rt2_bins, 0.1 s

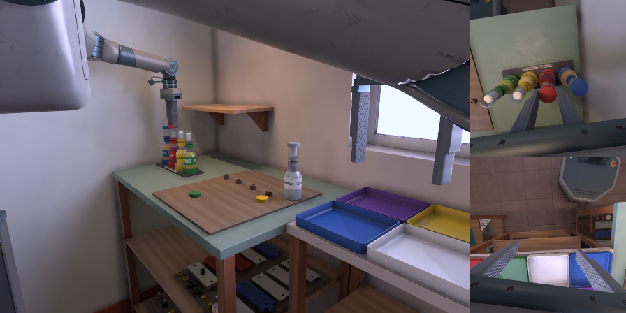R 541 -324 252, 0 0 -100, 0 100 0, 128. L 463 765 209, 0 0 -100, -21 98 0, 38. Base. Camera 133 -619 374, 41 88 -23, 90 -43 -3

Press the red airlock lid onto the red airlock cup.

0 128 128 128 128 128 128 0 128 128 128 128 128 128 184 128 128 128
